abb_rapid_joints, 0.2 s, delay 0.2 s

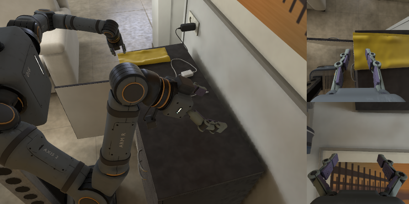R joints 47 29 118 30 -104 13, 598 -298 1265, 85 0 -53, -1 100 -1, 106. L joints -10 74 118 44 -94 -61, 414 485 940, 12 45 -88, 99 1 13, 44. Torso joints 724. Camera 388 -619 1671, 13 67 -73, 98 -21 -1
T_ROB_R: MoveAbsJ [47.5,28.9,118.4,29.5,-104.3,13.3], vmax, fine, tool0;
T_ROB_R: g_MoveTo 105.9;
T_ROB_L: MoveAbsJ [-10.1,74.2,118.2,44.1,-94.3,-61.4], vmax, fine, tool0;
T_ROB_L: g_MoveTo 44.1;
Set_torso [724.3];

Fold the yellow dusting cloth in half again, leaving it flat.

T_ROB_R: MoveAbsJ [47.5,28.8,118.4,29.5,-104.3,13.3], vmax, fine, tool0;
T_ROB_L: MoveAbsJ [-10.4,67.4,116.0,37.6,-94.4,-64.9], vmax, fine, tool0;
